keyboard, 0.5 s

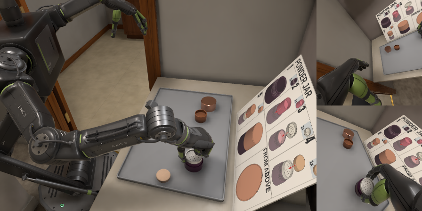R 66 571 456, 0 100 1, 90 0 44, 47, tips 15 14 125, 24 76 125, 6 77 125, -10 42 56, -22 41 51. L -136 343 859, 0 100 0, -100 0 -9, 96, tips 15 12 123, 21 -106 124, 4 -106 125, -13 -107 122, -28 -104 102. Camera 624, -5 63 77, 100 7 0

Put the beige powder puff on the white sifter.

R> a23 r34 s9 e4 z10 thumb 0 -2 0 index -1 5 0 middle 0 5 0 ring 0 -1 7 little 0 -1 5
